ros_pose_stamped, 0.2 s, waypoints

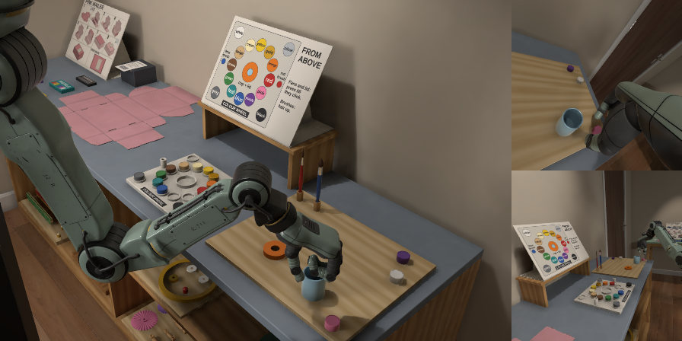R 633 6 109, 3 2 -100, 100 1 3, 22, tips 20 27 148, 20 85 149, 8 52 89, -13 49 79. Base. Camera 554 -799 831, -5 86 -51, 100 7 2
pose: {position: {x: 0.6329, y: 0.0065, z: 0.1090}, orientation: {x: 0.702, y: 0.712, z: 0.019, w: 0.005}}
gripper: {position: 0.0221}
thumb: {thumb_x: 0.0197, thumb_y: 0.0273, thumb_z: 0.1483}
index: {index_x: 0.0201, index_y: 0.0847, index_z: 0.1494}
middle: {middle_x: 0.0080, middle_y: 0.0525, middle_z: 0.0891}
ring: {ring_x: -0.0133, ring_y: 0.0486, ring_z: 0.0793}
base: {forward: 0.0000, left: 0.0000, turn_left: 0.000}

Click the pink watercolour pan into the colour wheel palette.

pose: {position: {x: 0.6617, y: -0.0330, z: 0.0957}, orientation: {x: 0.715, y: 0.699, z: 0.016, w: 0.014}}
thumb: {thumb_x: 0.0198, thumb_y: 0.0272, thumb_z: 0.1483}
index: {index_x: 0.0200, index_y: 0.0843, index_z: 0.1493}
middle: {middle_x: 0.0080, middle_y: 0.0527, middle_z: 0.0894}
ring: {ring_x: -0.0133, ring_y: 0.0486, ring_z: 0.0789}
